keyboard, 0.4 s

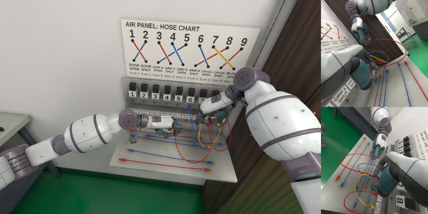R 248 467 483, 22 96 16, -96 18 23, 0, tips 24 45 133, 28 72 136, 9 55 79. L 99 572 497, 58 80 14, -80 59 -4, 0, tips 25 -45 133, 28 -72 136, 9 -56 79. Base. Camera 708, 3 63 78, 100 -4 0

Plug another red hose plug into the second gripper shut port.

R> d2 w23 L> d22 f7 w61 e1
